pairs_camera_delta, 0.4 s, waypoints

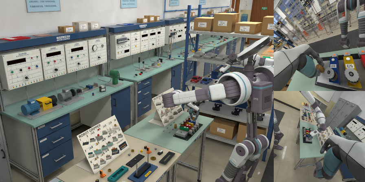R 883 -111 2633, 0 94 34, -93 12 -34, 22, tips 24 29 133, 25 88 135, 9 54 92. L 557 268 2512, 1 94 34, -100 -2 8, 0, tips 8 -45 153, 37 -70 155, 9 -55 88. Base. Camera 1169, 0 -94 -34

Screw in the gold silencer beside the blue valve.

R: position x=+0 y=+0 z=+1 grip=+1 thumb thumb_x=+0 thumb_y=+0 thumb_z=+0 index index_x=+0 index_y=+0 index_z=+0 middle middle_x=+0 middle_y=-1 middle_z=+0 | L: position x=+1 y=+1 z=+1 rotation rx=+0.0 ry=+0.1 rz=+0.0 grip=+10 thumb thumb_x=+6 thumb_y=+10 thumb_z=+0 index index_x=-6 index_y=-9 index_z=+0 middle middle_x=+0 middle_y=+0 middle_z=-1 | base forward=+0 left=+0 turn_left=+0.0
